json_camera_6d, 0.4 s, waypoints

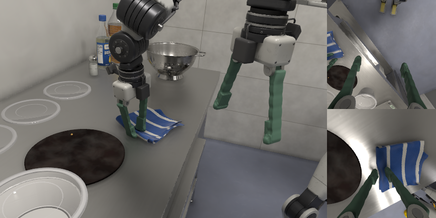R -78 57 783, 1 85 53, 60 -43 67, 22. L 152 18 521, -7 89 45, 47 42 -78, 124. Camera 421, 7 -89 -45
{"right": {"position": [-0.078, 0.057, 0.783], "rotation": [-0.799, -0.314, 0.513, 0.602, -0.433, 0.671], "gripper": 0.022}, "left": {"position": [0.152, 0.018, 0.521], "rotation": [0.882, -0.156, 0.444, 0.466, 0.423, -0.777], "gripper": 0.124}}

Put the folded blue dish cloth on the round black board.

{"right": {"position": [-0.074, 0.059, 0.791], "rotation": [-0.798, -0.314, 0.515, 0.602, -0.453, 0.657], "gripper": 0.000}, "left": {"position": [0.152, 0.017, 0.522], "rotation": [0.883, -0.155, 0.444, 0.465, 0.422, -0.778], "gripper": 0.124}}
